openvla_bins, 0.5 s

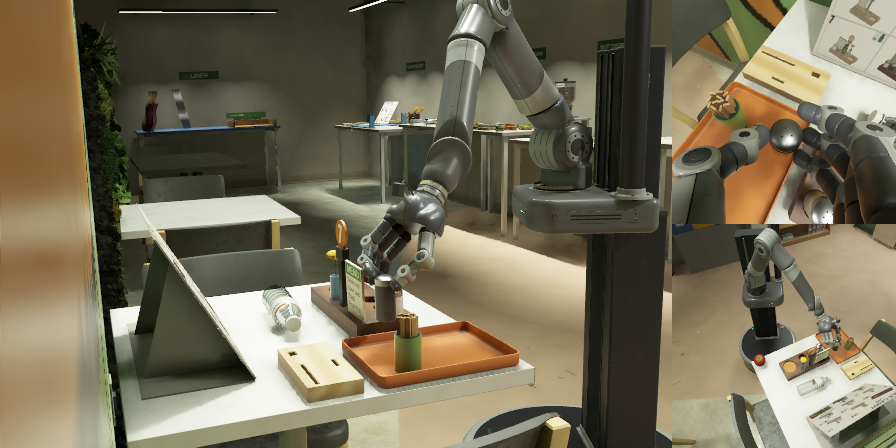R 97 99 1329, -47 82 -33, -70 -11 71, 33, tips 0 -27 176, 30 23 178, 0 29 179, -30 22 177. Base. Camera 1214, -3 -98 -18

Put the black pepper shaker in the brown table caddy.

127 84 174 127 104 124 30 128 128 128 128 128 128 128 127 128 128 128 128 128 128 128
